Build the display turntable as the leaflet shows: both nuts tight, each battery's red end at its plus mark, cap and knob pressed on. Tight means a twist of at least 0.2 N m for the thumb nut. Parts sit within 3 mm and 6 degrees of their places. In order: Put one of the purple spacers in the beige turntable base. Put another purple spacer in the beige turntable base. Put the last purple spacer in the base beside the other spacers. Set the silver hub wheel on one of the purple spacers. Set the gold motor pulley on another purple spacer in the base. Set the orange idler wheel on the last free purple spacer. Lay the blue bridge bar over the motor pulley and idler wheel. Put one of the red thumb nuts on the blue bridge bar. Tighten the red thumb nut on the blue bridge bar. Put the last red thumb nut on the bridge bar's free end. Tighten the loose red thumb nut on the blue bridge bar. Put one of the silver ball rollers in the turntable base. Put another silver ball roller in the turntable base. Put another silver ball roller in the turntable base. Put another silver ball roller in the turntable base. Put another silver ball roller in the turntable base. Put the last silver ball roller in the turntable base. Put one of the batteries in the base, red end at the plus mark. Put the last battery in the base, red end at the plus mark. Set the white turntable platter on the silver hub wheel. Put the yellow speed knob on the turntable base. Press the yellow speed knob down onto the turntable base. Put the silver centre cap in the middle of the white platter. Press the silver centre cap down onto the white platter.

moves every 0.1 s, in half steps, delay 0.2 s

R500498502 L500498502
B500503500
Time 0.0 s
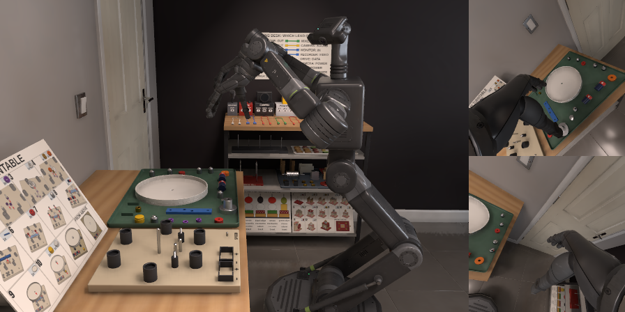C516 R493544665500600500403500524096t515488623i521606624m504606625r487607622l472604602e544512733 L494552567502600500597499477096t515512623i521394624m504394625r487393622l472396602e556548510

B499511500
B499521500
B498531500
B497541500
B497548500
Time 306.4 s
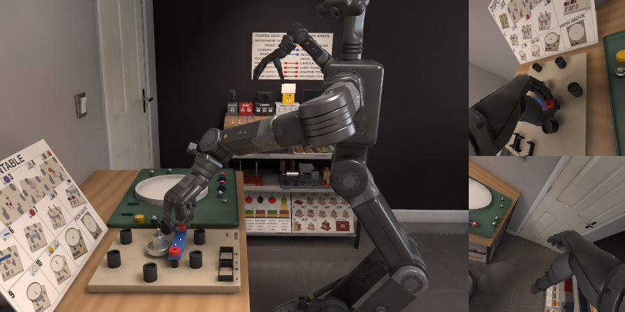C516 R534536680500600500403499524096t515488623i521606624m504606625r487607622l472604602e611527719 L465607483501600501585498553017t515471624i525439625m506439625r490457556l478458551e545532452

L500498502500538500500
L498496502500538502500
L498496502502540502500
L498498500502540500500
L498498500500540500500
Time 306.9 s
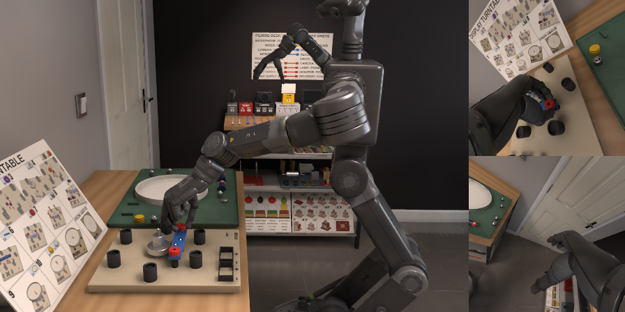C516 R534536680500600500403499524096t515488623i521606624m504606625r487607622l472604602e611527719 L465607483501600501598499520017t515471624i525439625m506439625r490457556l478458551e552531450

L500496500500538500500
L500498500500538500500
L498498500500540500500
L498498500500540500500t502475490i497513496
L498498500500540500500
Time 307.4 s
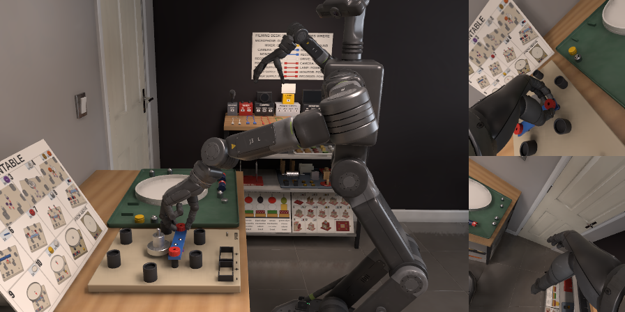C516 R534536680499600500403499524096t515488623i521606624m504606625r487607622l472604602e611527719 L464607483502600500599499485017t515471624i525439625m506439625r490457556l478458551e554530449

L498498502500540500500
L500498502500540500500
L500498502500540500500
L500498502500540500500
L498498502500540500500
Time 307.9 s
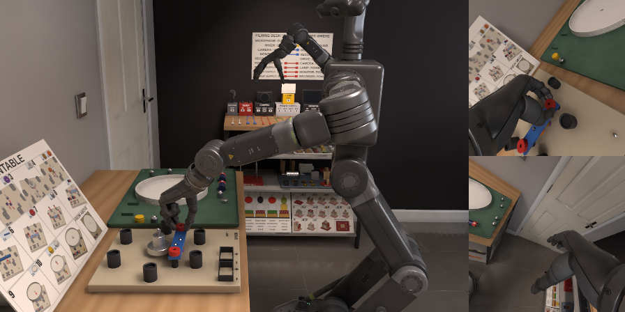C516 R534536680499600500403499524096t515488623i521606624m504606625r487607622l472604602e611527719 L464607483501600500588499452016t516470623i524438625m506439625r490457556l478458551e553530450

L498498502500542500500
L500498502498540500500
L501498504498540500500
L500498502500540500500
L500498502500540500500
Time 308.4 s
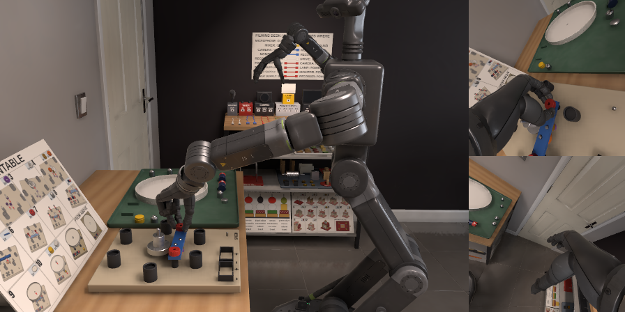C516 R534536680499600501403499524096t515488623i521606624m504606625r487607622l472604602e611527719 L464607483501600499565499424016t516470623i524438625m506439625r490457556l478458551e548532451

L500498502500540500500e468500512
Re502496500 L500498502500540498500
L500498502500540498500e466502514
Re494508501 L501498504498540500500
L500496502498540500500e468500514
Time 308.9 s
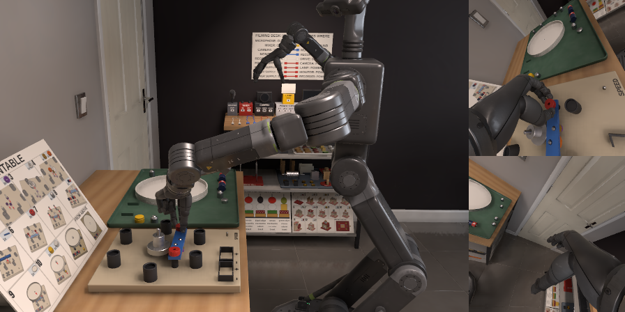C516 R534536680500600500403500524096t515488623i521606624m504606625r487607622l472604602e612526718 L464607483501600500534499406016t516471623i524439625m506440625r490457556l478458551e540533454

L500498502500538500500t500475491m500512494
L500496502500538498500
L500498502498538498500
L500498502498540500500
L500498502500540500500
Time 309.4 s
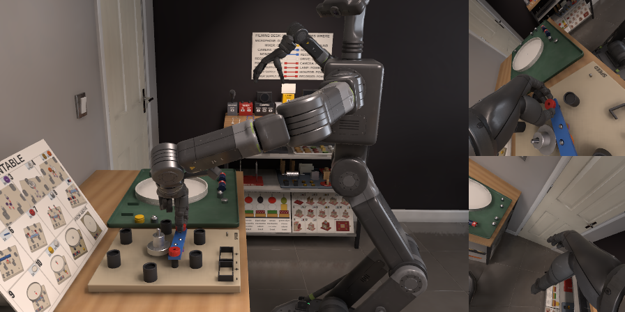C516 R534536680499600501403499524096t515488623i521606624m504606625r487607622l472604602e611527719 L464607483501600499499499400017t515471624i524439625m506440625r490457556l478458551e532534458

L500498502500540500500
L500498500500538500500
L500498500498538500500
L498498502498540500500
L498498502500540500500e466498527
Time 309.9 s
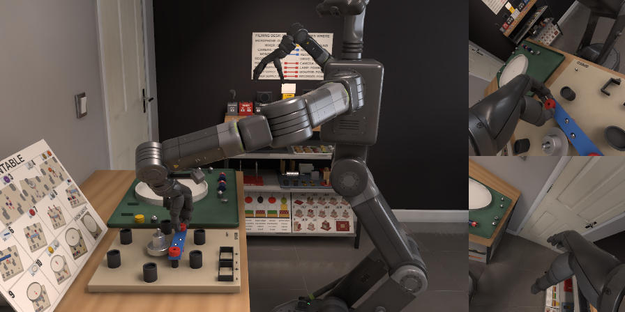C516 R534536680500600500403499524096t515488623i521606624m504606625r487607622l472604602e611527719 L464607483500600499465499406017t515471624i524439625m506439625r490457556l478458551e524536464

L500498500500538500500
L500500500498538500500
L500500500498540500500
L500500500500540498500
L500500500500540498500
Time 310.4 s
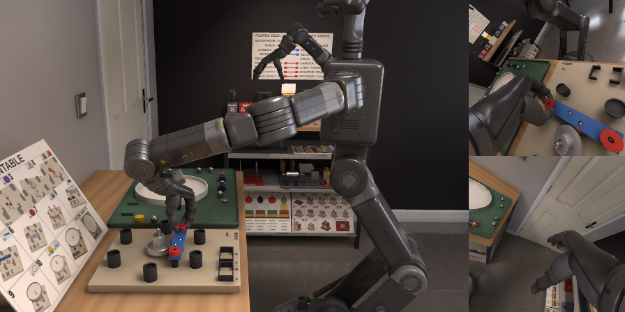C516 R534536680500600500403499524096t515488623i521606624m504606625r487607622l472604602e612526719 L464607483499600499434498425016t515471624i524439625m506440625r490457556l478458551e517536470

L500500500500540500500
L500498500498540500500
L500498500498538500500
L500498500500538500500
L500498500500534500500e488492512
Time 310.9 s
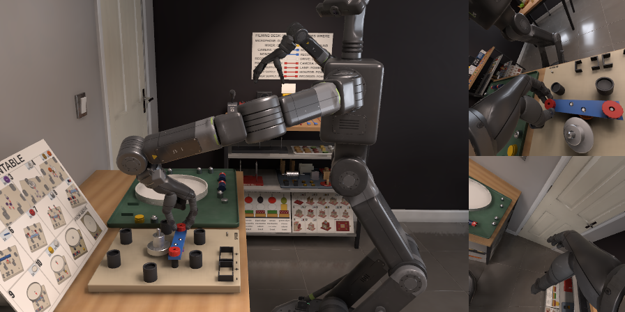C516 R534536680500600500403499524096t515488623i521606624m504606625r487607622l472604602e612526719 L464607484499600499412499453017t515471624i524439625m506439625r490457556l478458551e512537474

Re496504501 L498498500500528500500
L498498502500518500500
Li497514495m500512495
hold
Lt500479493i497512496m500510496
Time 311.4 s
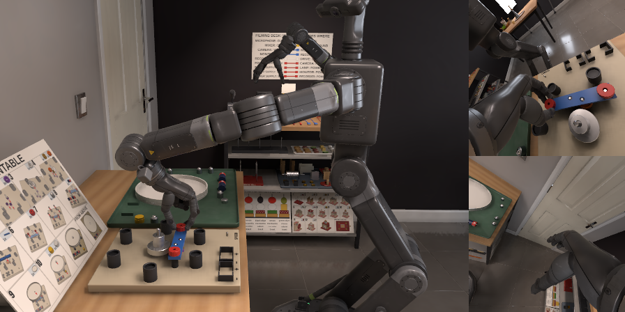C516 R534536680500600500403499524096t515488623i521606624m504606625r487607622l472604602e611527719 L464607484499600499404499472017t515471624i524439625m506439625r490457556l478458551e510536476

Lt500476492i498513495m500512495
Lt501475491i498514495
Li498514494
Lt500482494i498510496m499509496
Lt500495499i499503499m500503499
Lt500501500i500499500m500499500
L500496500t500501500i500499500m500499500
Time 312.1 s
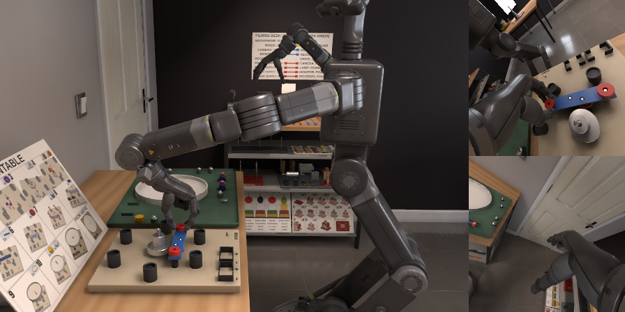C516 R534536680500600500403499524096t515488623i521606624m504606625r487607622l472604602e611527719 L464607484499600499404499471018t515471624i524438625m507438626r490457556l478458551e510536476

Lt500502500i500499500m500498500
L500498500t500502500i499498500m500498500
Lt500506500i499494500m500492500r500501502l500501501
Lt500508500i499488499m500489499r500501504l500502504
Lt500506500i500491500l501503504
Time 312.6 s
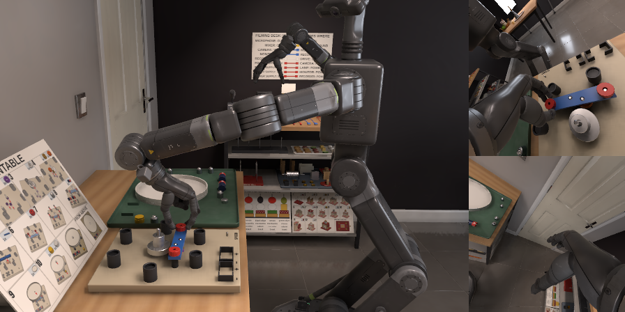C516 R534536680500600500403499524096t515488623i521606624m504606625r487607622l472604602e611527719 L463607484499600499404499472026t515475624i523434625m507434626r490458556l478458551e510536476

Li500496500m500496500r500501506l501501505
hold
Lr500501505l500500503
Lr500500502
Lr500500502l500500502
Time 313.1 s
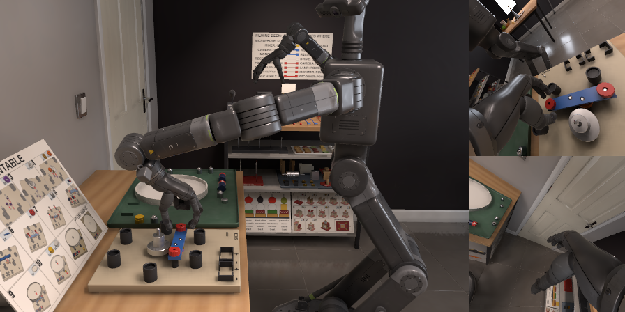C516 R534536680500600500403499524096t515488623i521606624m504606625r487607622l472604602e611527719 L463607484499600499404499472041t515481624i523425625m507425625r490459564l479461557e510536476

L500498502500496500500
L500498500500486500500
L502496500500472500500
L502496500498454500500
L502496500500442500500e520496478
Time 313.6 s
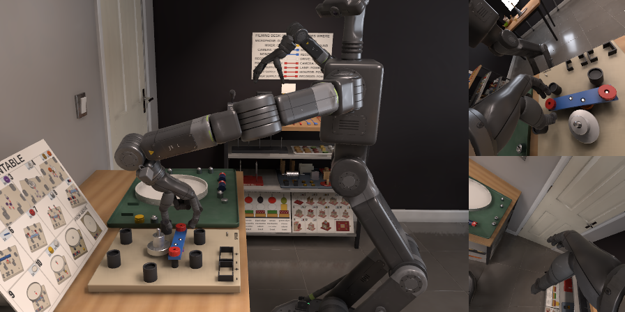C516 R534536680500600500403499524096t515488623i521606624m504606625r487607622l472604602e611527719 L463607484499600499408499462041t515481624i523425625m507425625r490459566l478461559e511537475

L502498498500436500500
L500498498500434502500
L500498500500434502500
L500498500500434500500
L500498502500436500500
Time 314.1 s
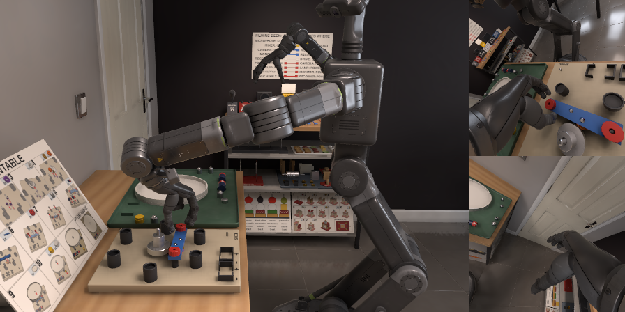C516 R534536680500600500403499524096t515488623i521606624m504606625r487607622l472604602e611527719 L463607483500600498442498419041t515481624i523425625m507425625r490459566l478461559e518536468

L500498502500436500500
L500498502502436502500
L502498500502434502500
L500498500500434502500
L500498502500436500500
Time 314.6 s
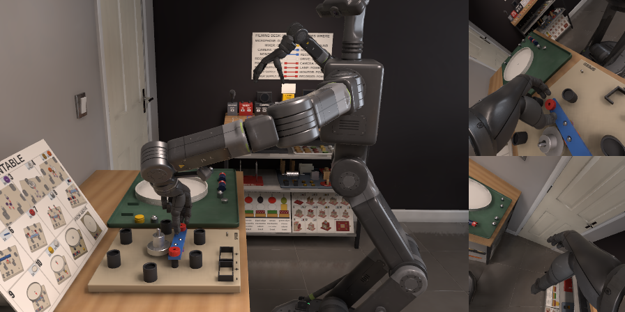C516 R534536680500600500403499524096t515488623i521606624m504606625r487607622l472604602e611527719 L464607483501600499497499400041t515481624i523425625m507425625r490459566l478461559e531535458

L500498502500436500500
L500500502500434500500
L500500500500434502500
L500498500500436502500
L500498500500436500500
